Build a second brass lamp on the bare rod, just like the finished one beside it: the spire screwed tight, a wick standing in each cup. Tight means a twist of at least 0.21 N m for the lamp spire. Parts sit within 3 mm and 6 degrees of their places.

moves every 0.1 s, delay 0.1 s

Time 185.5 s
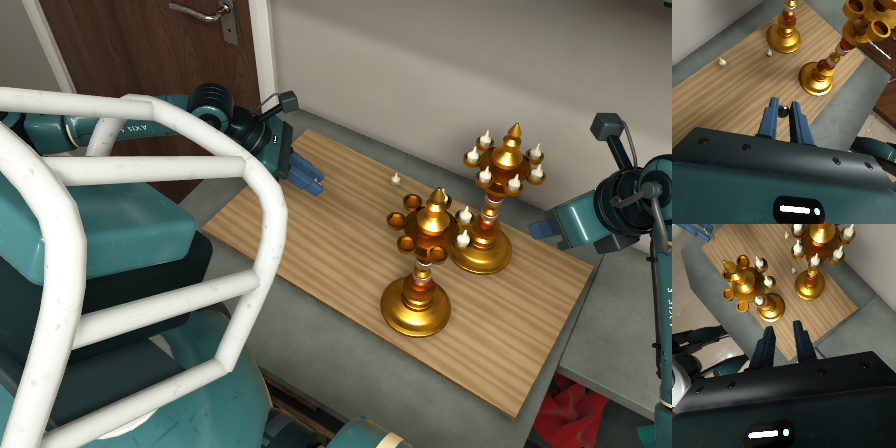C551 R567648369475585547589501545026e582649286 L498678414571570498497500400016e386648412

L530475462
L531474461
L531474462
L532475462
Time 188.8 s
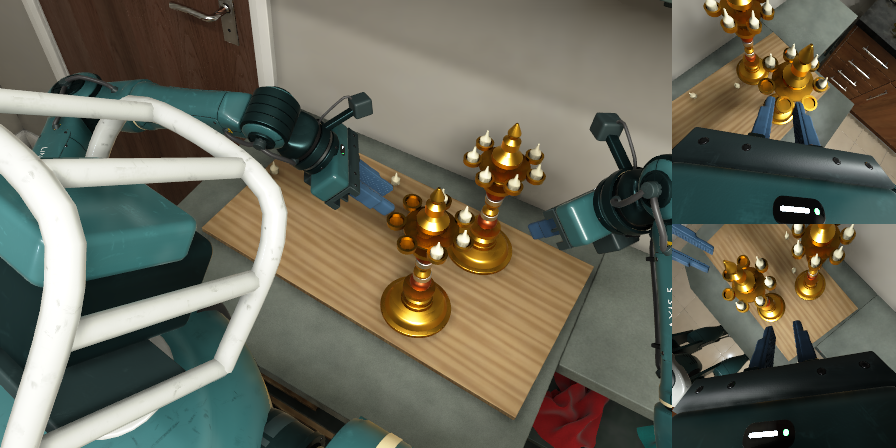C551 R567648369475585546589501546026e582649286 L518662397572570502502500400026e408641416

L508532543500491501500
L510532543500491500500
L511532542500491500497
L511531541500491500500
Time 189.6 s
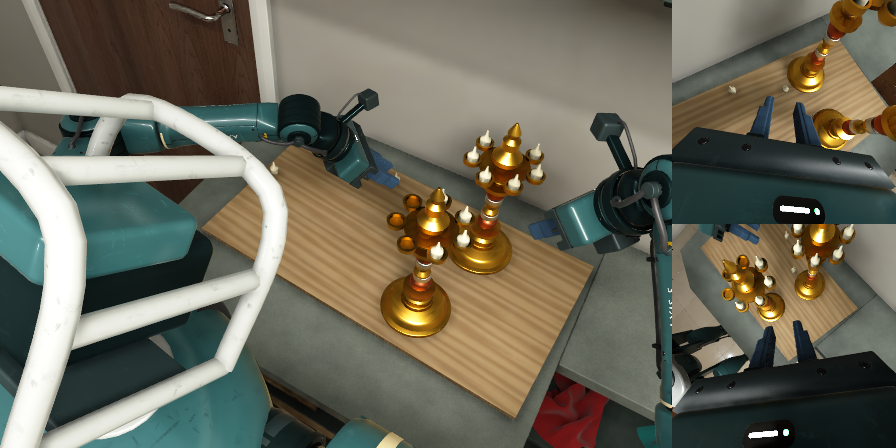C551 R567648369475585546589501546026e582649286 L526690433569570518527499404028e414654415

L511531541500491500500e521511495
L511532541500491500504e526510494
L510531540501491500500e528511492
L510528537501492500497
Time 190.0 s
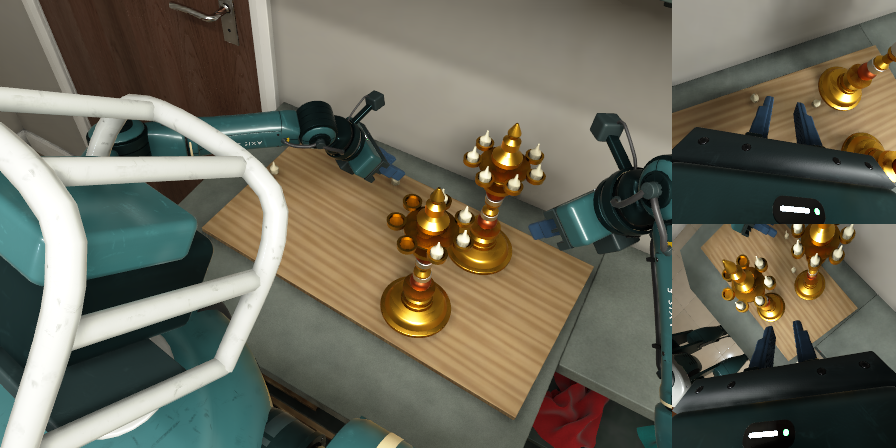C551 R567648369475585546589501546026e582649286 L530704451565571527539499408032e425659412

L507521528500494499500
L505513519500496499500
L503507511
L503503505501498500500
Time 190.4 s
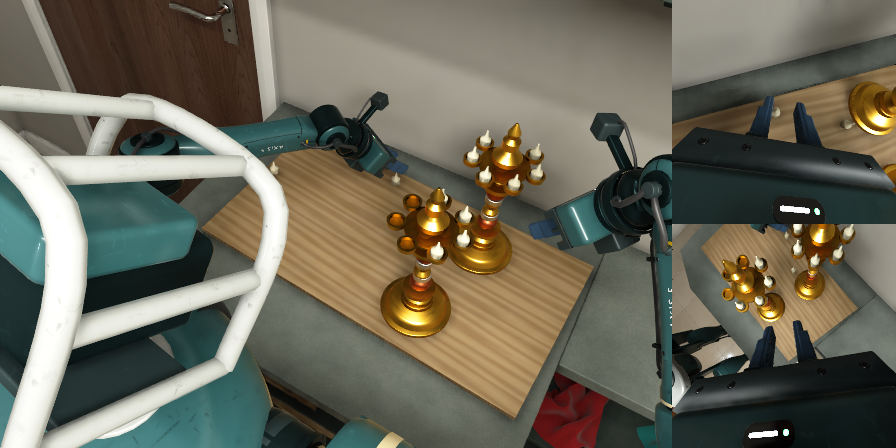C551 R567648369475585546589501546026e582649286 L533712462563570532546499411029e433662409

L502501502
hold
hold
hold
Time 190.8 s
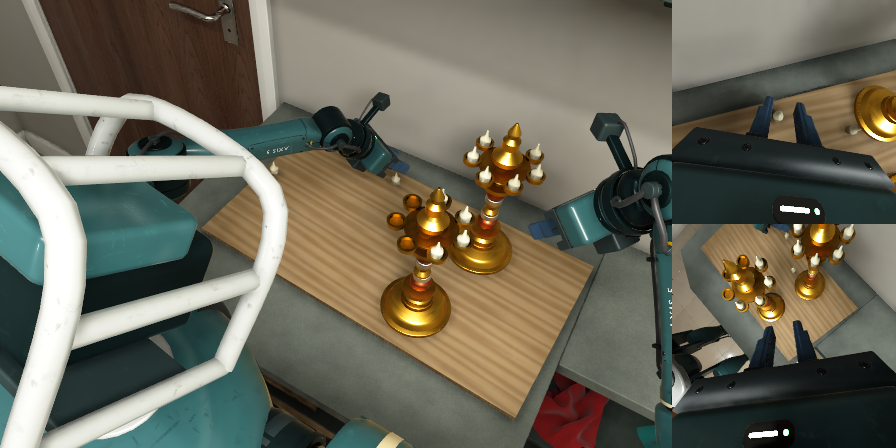C551 R567648369475585546589501546026e582649286 L533713463563570533547499412029e434662408

L500500500
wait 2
L500507500
L500515501
L500519501
L500518500
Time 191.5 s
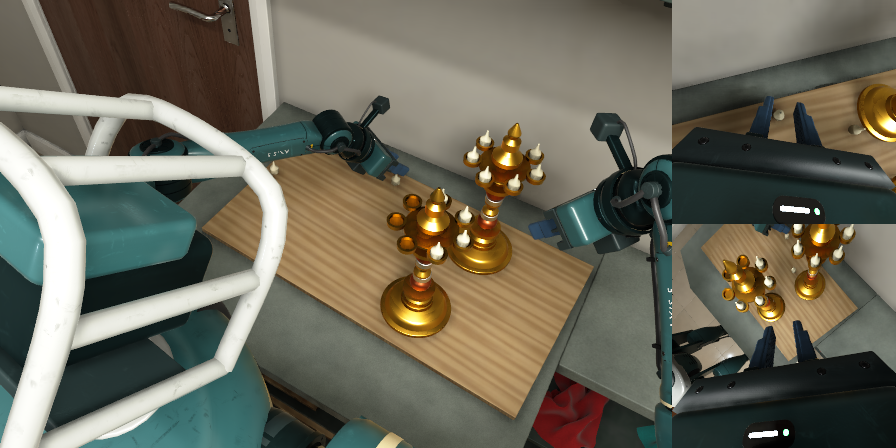C551 R567648369475585546589501546026e582649286 L533718463563570533547499412029e436664407

L500517500
L500514500
L500509499
L500503500
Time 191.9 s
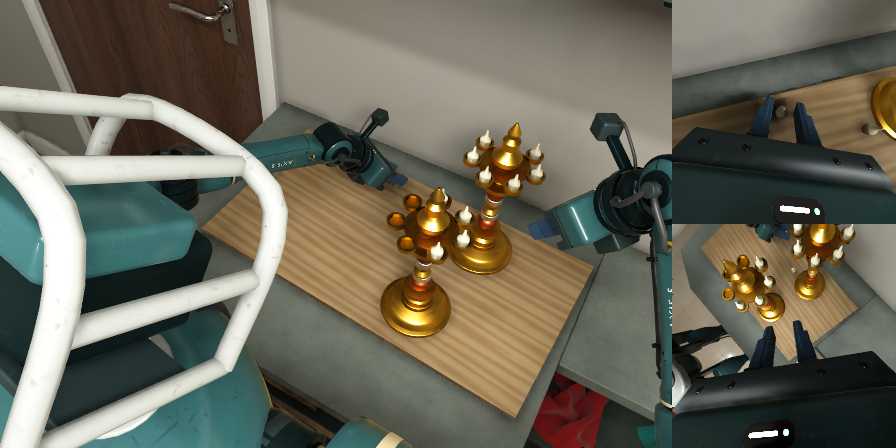C551 R567648369475585546589501546026e582649286 L533724463563570533547499412029e438667405

hold
L500500500500500500478
hold
hold
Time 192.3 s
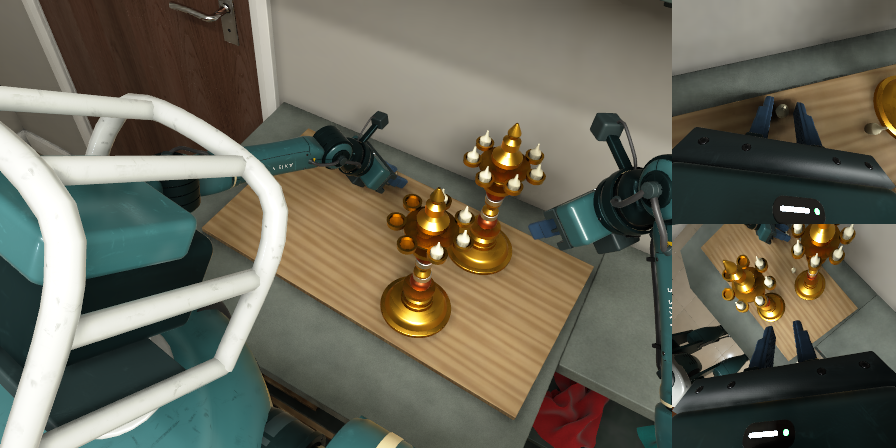C551 R567648369475585546589501546026e582649286 L533724463563570533547499412017e438667405

hold
hold
hold
L500488500
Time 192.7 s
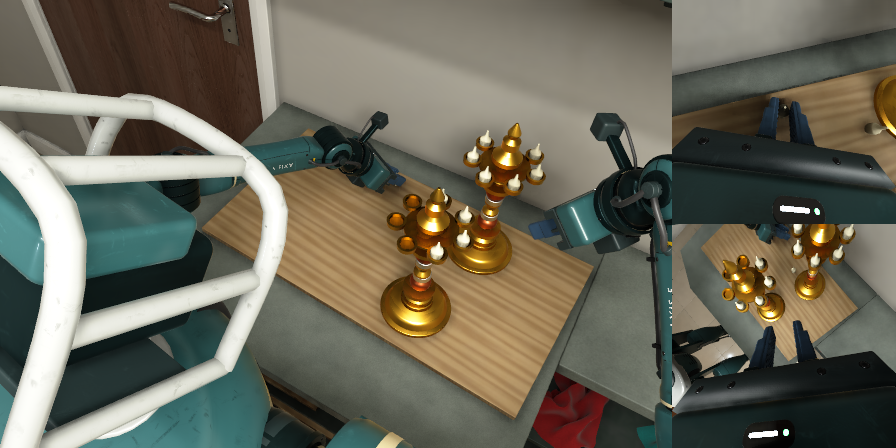C551 R567648369475585546589501546026e582649286 L533724463563570533547499412016e438667405

L500475500
L500462496500503500500
L500456489499506500500
L500457477499511500500
